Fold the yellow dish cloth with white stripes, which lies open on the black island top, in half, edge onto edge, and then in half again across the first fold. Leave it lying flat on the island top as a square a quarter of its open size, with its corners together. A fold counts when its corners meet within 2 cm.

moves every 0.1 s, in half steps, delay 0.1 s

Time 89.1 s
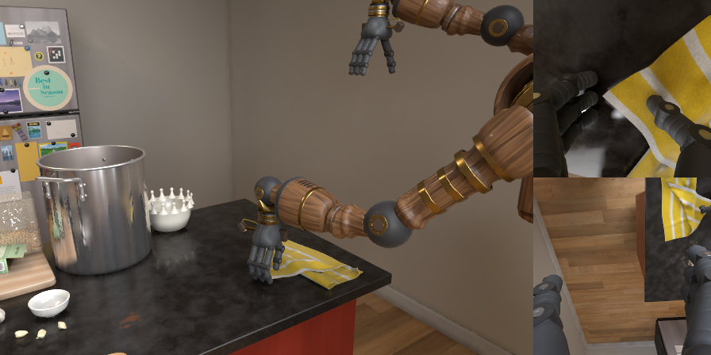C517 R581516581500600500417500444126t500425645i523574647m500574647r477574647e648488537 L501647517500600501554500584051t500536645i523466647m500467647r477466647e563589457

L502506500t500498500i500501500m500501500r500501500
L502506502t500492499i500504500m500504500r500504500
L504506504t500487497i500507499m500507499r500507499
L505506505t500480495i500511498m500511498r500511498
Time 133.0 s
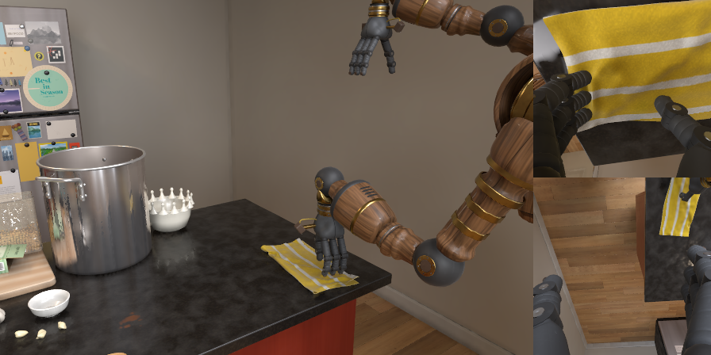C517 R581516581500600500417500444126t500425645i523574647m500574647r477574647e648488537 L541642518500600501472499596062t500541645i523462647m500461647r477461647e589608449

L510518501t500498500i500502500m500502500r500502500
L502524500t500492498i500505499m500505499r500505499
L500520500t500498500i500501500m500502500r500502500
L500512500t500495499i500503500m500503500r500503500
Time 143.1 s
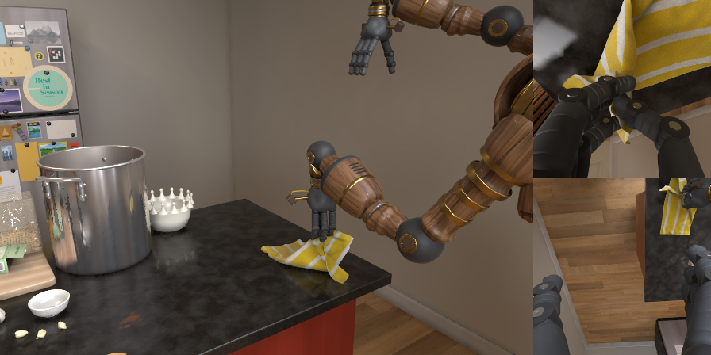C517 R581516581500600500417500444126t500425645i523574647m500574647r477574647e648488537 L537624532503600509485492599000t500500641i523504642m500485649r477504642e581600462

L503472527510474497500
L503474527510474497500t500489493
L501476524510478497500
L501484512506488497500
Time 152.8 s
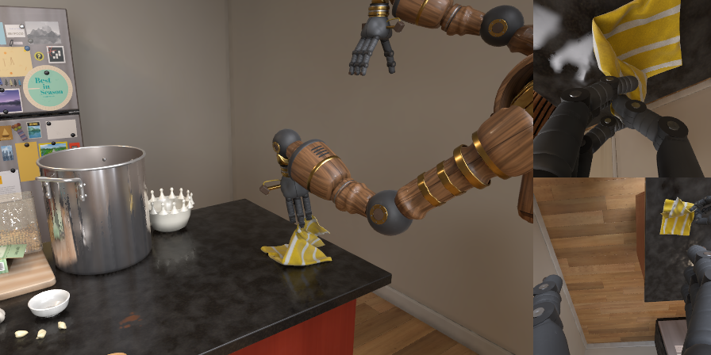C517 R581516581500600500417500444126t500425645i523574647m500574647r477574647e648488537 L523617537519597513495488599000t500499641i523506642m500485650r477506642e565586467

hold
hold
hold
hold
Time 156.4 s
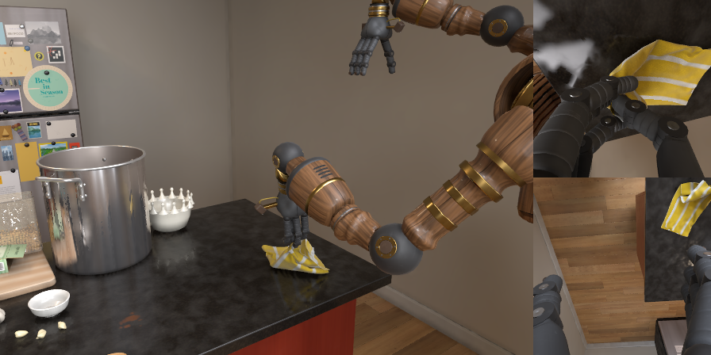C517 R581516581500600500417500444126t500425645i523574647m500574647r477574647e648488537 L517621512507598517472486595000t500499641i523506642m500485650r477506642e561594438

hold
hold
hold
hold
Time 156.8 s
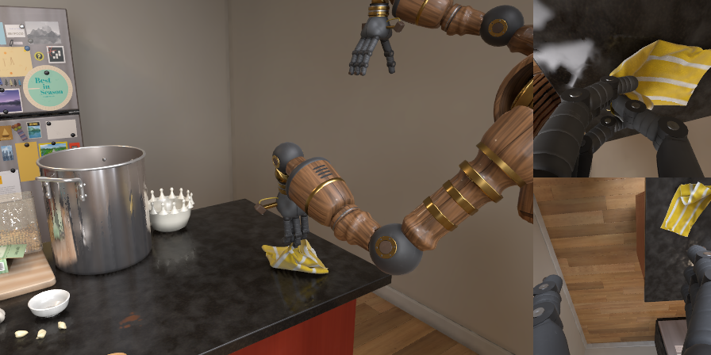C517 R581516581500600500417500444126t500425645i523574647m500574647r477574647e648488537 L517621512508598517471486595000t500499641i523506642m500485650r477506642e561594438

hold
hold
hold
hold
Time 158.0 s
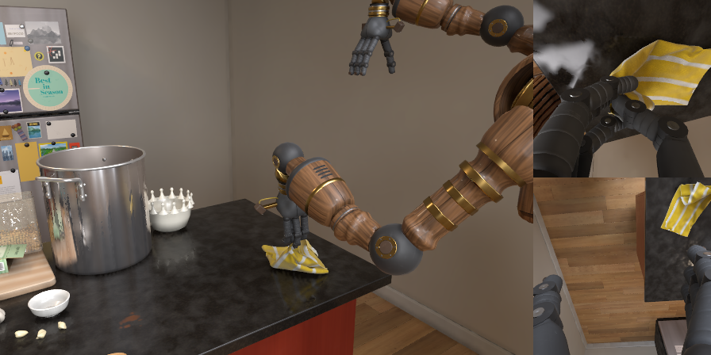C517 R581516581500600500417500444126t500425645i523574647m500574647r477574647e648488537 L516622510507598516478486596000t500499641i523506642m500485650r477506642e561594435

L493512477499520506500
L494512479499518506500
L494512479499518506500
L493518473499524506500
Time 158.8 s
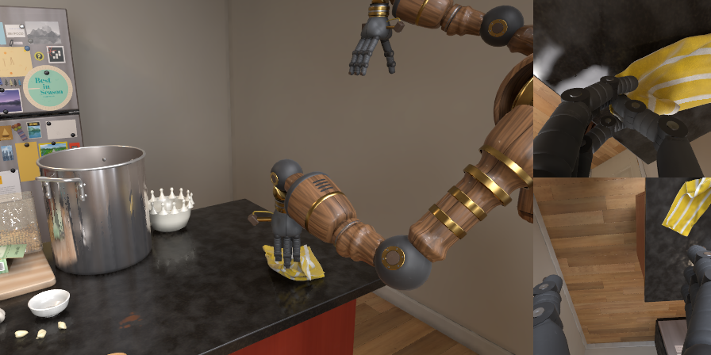C517 R581516581500600500417500444126t500425645i523574647m500574647r477574647e648488537 L512631499503599514517485597000t500499641i523506642m500485650r477506642e560594422

L495524477500524504500
L497514488500514502500
hold
hold
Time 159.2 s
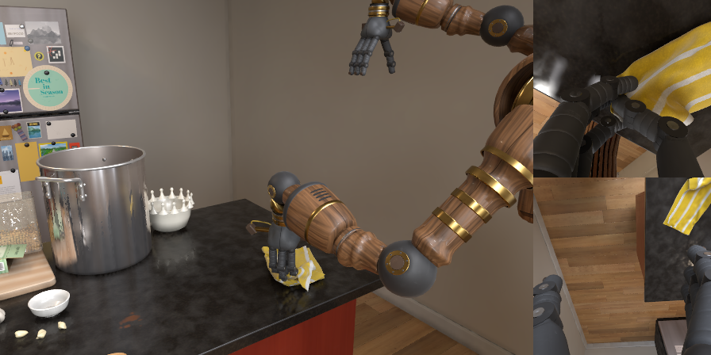C517 R581516581500600500417500444126t500425645i523574647m500574647r477574647e648488537 L511636495503599514530485594000t500499641i523506642m500485650r477506642e560594419

hold
hold
hold
L495510493496506502500
L487522488490510503500
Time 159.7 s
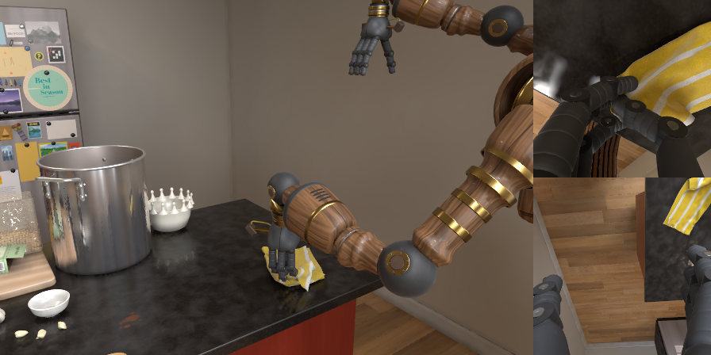C517 R581516581500600500417500444126t500425645i523574647m500574647r477574647e648488537 L510637494503599513532487594000t500499641i523506642m500485650r477506642e561594420

L484528486487512505500
L482528486487514505500
L482528486485512504500
L485524488488510503500
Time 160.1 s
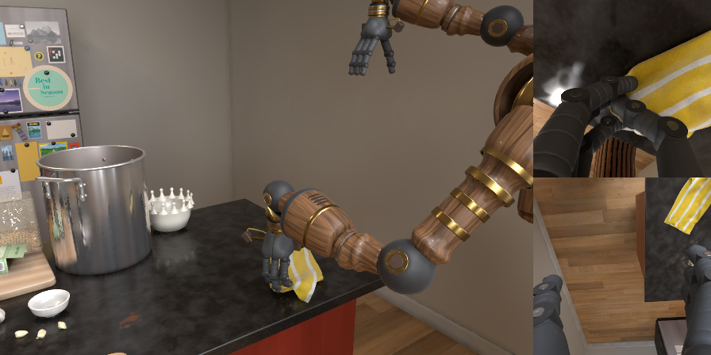C517 R580516581500600500417500444126t500425645i523574647m500574647r477574647e648488537 L506643491501600503541497591000t500498641i523506642m500485650r477506642e562595424

L493512493494506501500t500498497i500493502m500515493r500493502
Lt500514502i500480504m500502496r500483503
L500500498t500525504i500475504m500492497r500478504
Lt500527504i500482502m500490497r500477503
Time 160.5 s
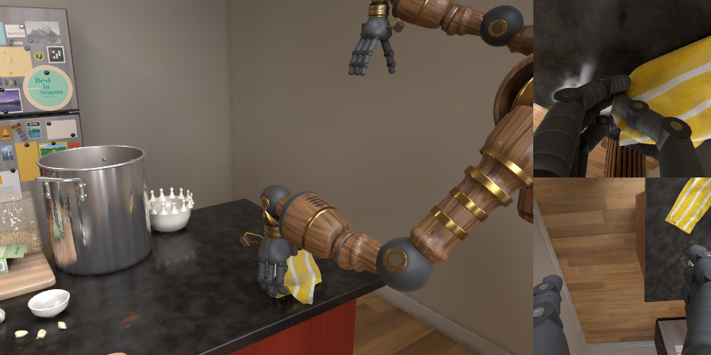C517 R581516581500600500417500444126t500425645i523574647m500574647r477574647e648488537 L505645490500600500543500590005t500508642i523490645m500485647r477492645e562596426

Lt500520503i500486501m500490499r500484502
Lt500509501m500495500
hold
hold
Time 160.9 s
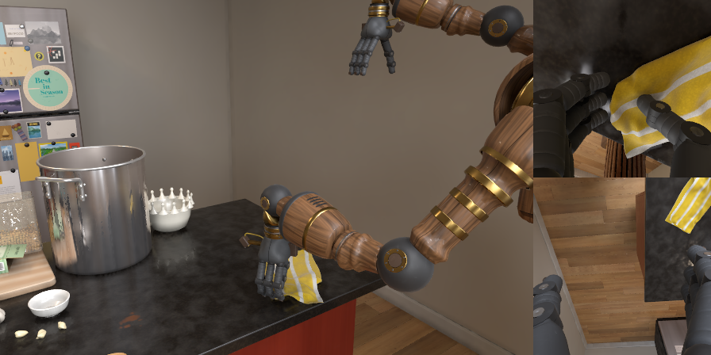C517 R581516581500600500417500444126t500425645i523574647m500574647r477574647e648488537 L505645490500600500543500590032t500526645i523477646m500476646r477477647e562596426

hold
L500480500t500502500i500497500m500498500r500497500
L500456500t500504500i500495500m500496500r500495500
L500432500t500505500i500495500m500495500r500495500
L500424500m500497500
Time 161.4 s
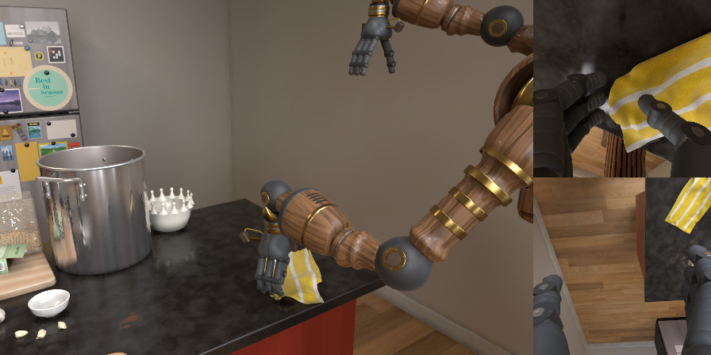C517 R581516581500600500417500444126t500425645i523574647m500574647r477574647e648488537 L505639490500600500543500590037t500528645i523473646m500473647r477473647e560594425

L500448500t500502500
hold
hold
hold
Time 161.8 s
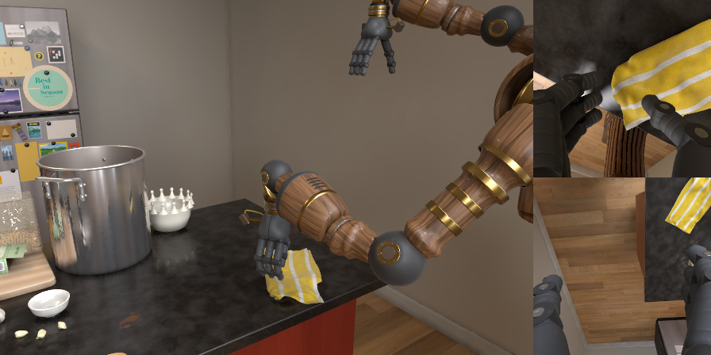C517 R581516581500600500417500444126t500425645i523574647m500574647r477574647e648488537 L505630490500600500543500590041t500530645i523471646m500471647r477471647e558592425

L500500500500542500500
L500498500500582500500
L502498500500594500500
L502500498500596500500
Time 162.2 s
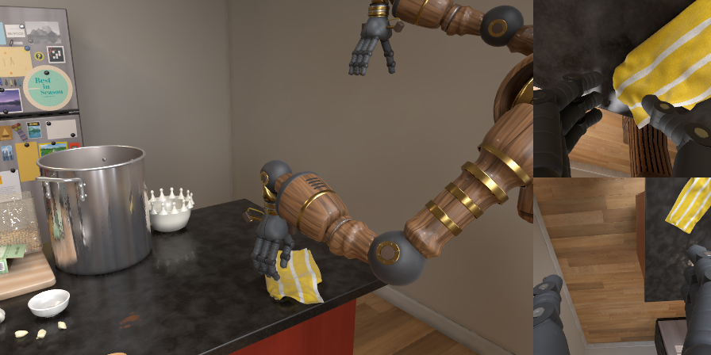C517 R581516581500600500417500444126t500425645i523574647m500574647r477574647e648488537 L505630490500600500575500566041t500530645i523471646m500471647r477471647e558592425

L500500498500596500500
L500498500500596500500
L500498500500596500500
L500500500500594500500
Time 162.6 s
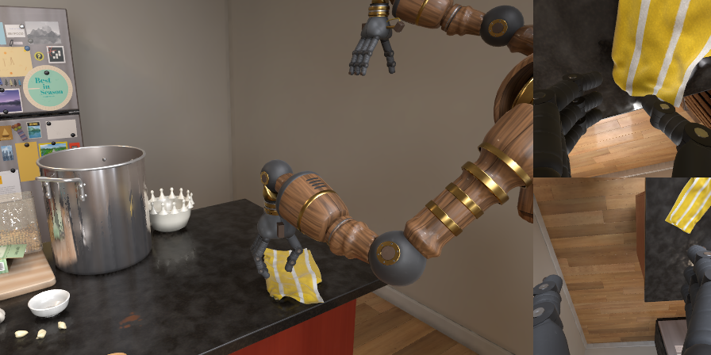C517 R581516581500600500417500444126t500425645i523574647m500574647r477574647e648488537 L505630490500600500600500499041t500530645i523471646m500471647r477471647e558592425

L500500500500594498500
L502500502500592498500t500503500i500497500m500497500r500497500
L508506521500570500500
L513512542500546500500t500504500i500496500m500496500r500497500
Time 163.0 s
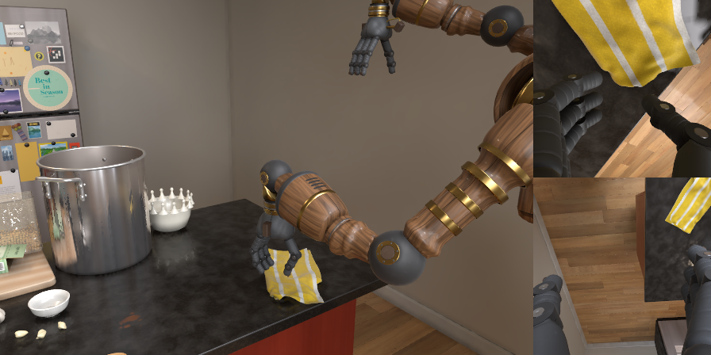C517 R581516581500600500417500444126t500425645i523574647m500574647r477574647e648488537 L505630491500600500576500435043t500531645i523470646m500470647r477470647e559593427

L516516554500536500500t500504500i500496500m500496500r500496500
L517518558500534500500t500504500m500496500
L517520560500534500500t500505500i500495500m500495500r500495500
L517520560500534500500
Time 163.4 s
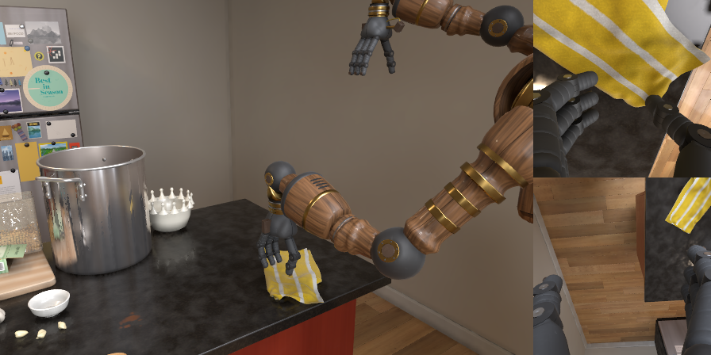C517 R581516581500600500417500444126t500425645i523574647m500574647r477574647e648488537 L509634503500600500555500416052t500535645i523466646m500466647r477466647e563595441

L519520561502534500500t500506500i500494500m500494500r500494500
L519520561502534502500t500504500i500497500m500497500r500497500
L517518558500532502500t500506500i500494500m500494500r500494500
L518518556500532500500t500504500i500497500m500497500r500497500
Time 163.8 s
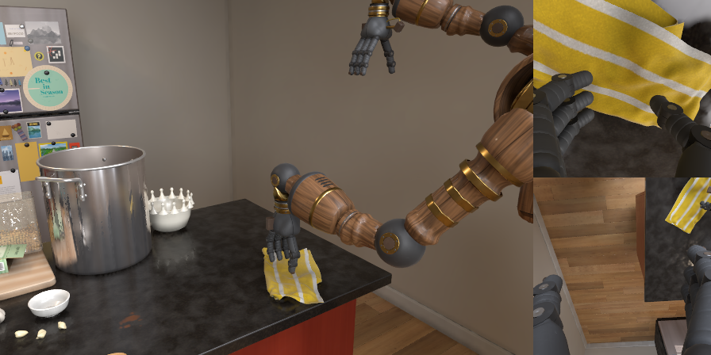C517 R580516581500600500417500444126t500425645i523574647m500574647r477574647e648488537 L513639516500600500531500405062t500540645i523461646m500461647r477461647e568595454

L516516554502534500500t500507500i500494500m500494500r500494500
L515516546504532500500
L509522525504520500500
L501528506
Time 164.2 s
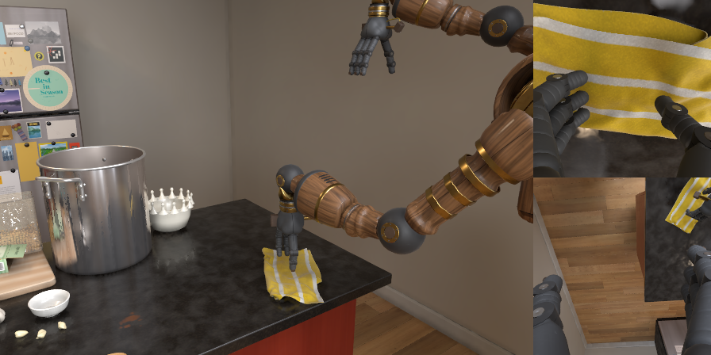C517 R581516581500600500417500444126t500425645i523574647m500574647r477574647e648488537 L516643527501600501508501400073t500546645i523455646m500455647r477455647e571594461

L500526498
L500516500
L500508502502504500500
L498504504500508500500r500499500
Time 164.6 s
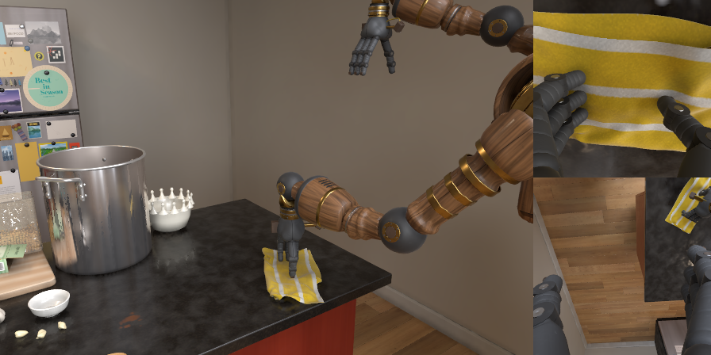C517 R581516581500600500417500444126t500425645i523574647m500574647r477574647e648488537 L516647527500600502506502400076t500548645i523455646m500455647r477455647e571594461

L495504505500510500500
L493504507502512500500t500499500
L493504507500514500500m500499500
L493504507500516500500
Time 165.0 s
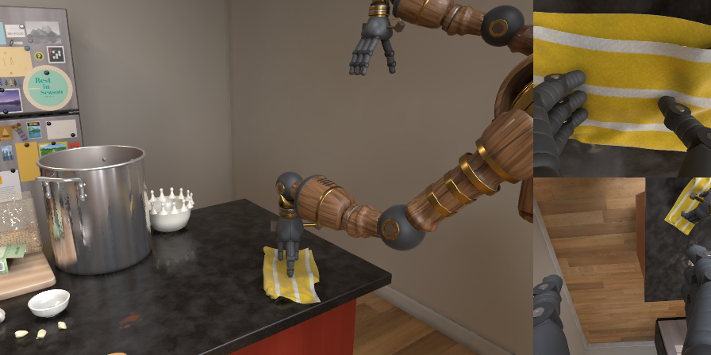C517 R581516581500600500417500444126t500425645i523574647m500574647r477574647e648488537 L515647529500600502498502400076t500548645i523455646m500455647r477454647e571592463

L493504509500516500500r500499500
L491504509500518500500
L491504509500518500500
L491504509500518500500
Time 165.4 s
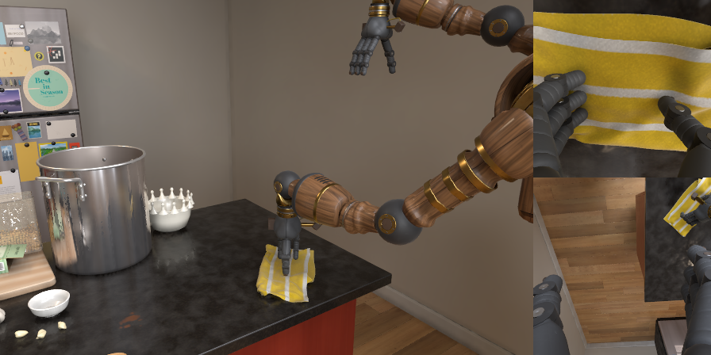C517 R581516581500600500417500444126t500425645i523574647m500574647r477574647e648488537 L513647531500600502485502401076t500548645i523455646m500454647r477454647e570590466

L491504509500516500500i500499500
L493504507500516500500t500498500m500499500r500498500
L493504507500516500500
L493504507500514498500
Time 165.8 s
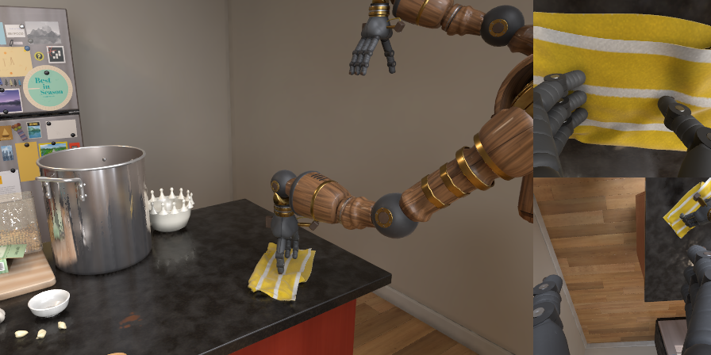C517 R581516581500600500417500444126t500425645i523574647m500574647r477574647e648488537 L511647533500600502472502404076t500548645i523454646m500454646r477454647e568587468

L495504505500512498500r500499500
L496502504500508500500t500499501
L498494502502504500500
L498482500
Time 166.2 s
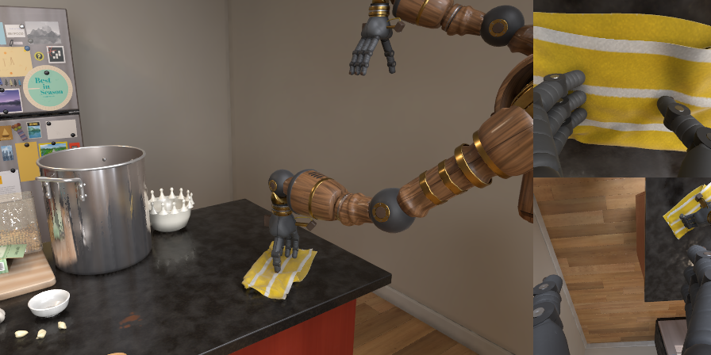C517 R581516581500600500417500444126t500425645i523574647m500574647r477574647e648488537 L510647534501600502465502406075t500547645i523454646m500454646r477453647e568586469

L498458500500500500500r500501500
L500444500t500501500
L500460498
L500486498
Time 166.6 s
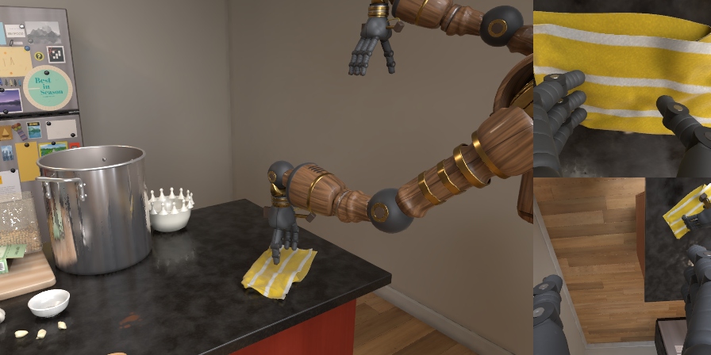C517 R581516581500600500417500444126t500425645i523574647m500574647r477574647e648488537 L510639534501600502465502406075t500547645i523454646m500454647r477454647e567586469

hold
hold
L512500485498502500500t500497499i500504500m500504500r500504500
L522498466498502502500i500502500m500502500r500502500
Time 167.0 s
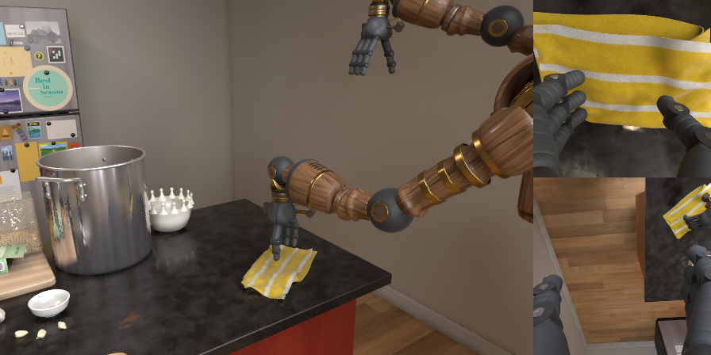C517 R580516581500600500417500444126t500425645i523574647m500574647r477574647e648488537 L510638534501600502465502406076t500547645i523454646m500454647r477454647e567587468

L527500457498502502500t500490499i500506500m500506500r500505500
L529500455t500496500i500505500m500505500r500505500
L529502455498502500500t500495500i500505500m500505500r500505500
L527502457500504500500t500495500i500508500m500508500r500508500
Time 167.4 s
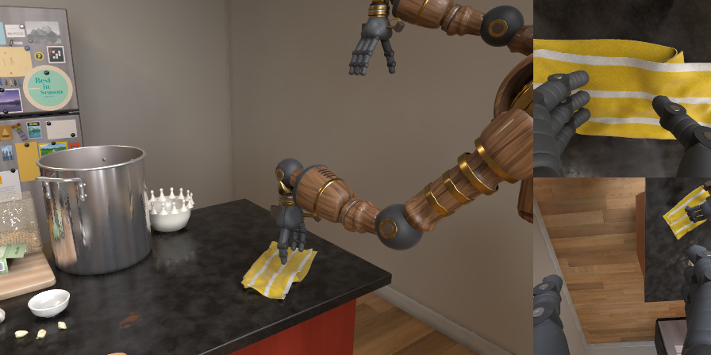C517 R581516581500600500417500444126t500425645i523574647m500574647r477574647e648488537 L516638525500600500463500407064t500541645i523460646m500459647r477459647e571595458

L525504461502504498500i500505500m500505500r500505500
L522504464504502496500t500495500i500505500m500505500r500505500
L512500479t500495500i500505500m500505500r500505500
L505500493t500497500i500502500m500502500r500502500
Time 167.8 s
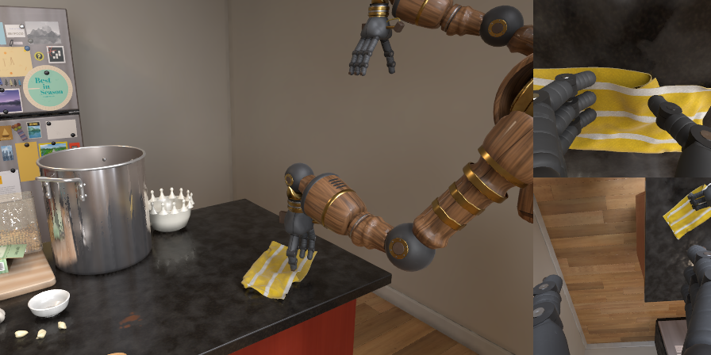C517 R581516581500600500417500444126t500425645i523574647m500574647r477574647e648488537 L521639516500600503461502408053t500536645i523466646m500465647r477465647e573600449

Lt500490498i500505499m500505499r500505499
Lt500498500i500501500m500502500r500502500
L498500502500498498500t500501500m500500501r500500501
L494506499500484498500t500503501m500499500r500499500
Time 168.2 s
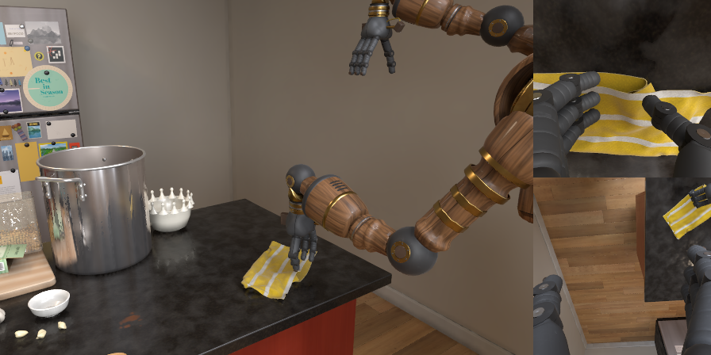C517 R581516581500600500417500444126t500425645i523574647m500574647r477574647e648488537 L522639516501600503462503408043t500531644i523469646m500469646r477469646e572600449

L492512499502470500500
L490516499502466500500
L490516499502468500500
L494514501502480500500
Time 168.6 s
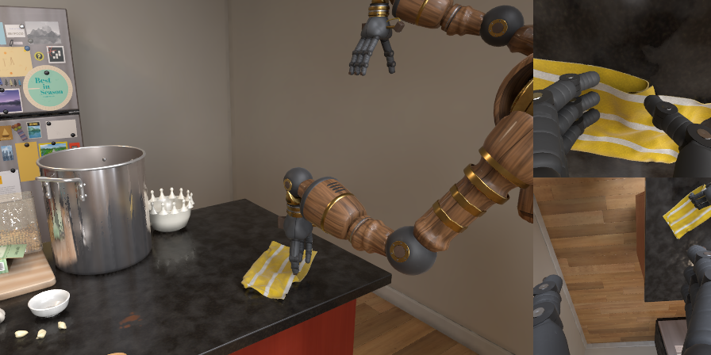C517 R581516581500600500417500444126t500425645i523574647m500574647r477574647e648488537 L520642516501600504482504402047t500533645i523469646m500468646r477468646e572599448

L500516500
L502516500
L500514500
L500510498
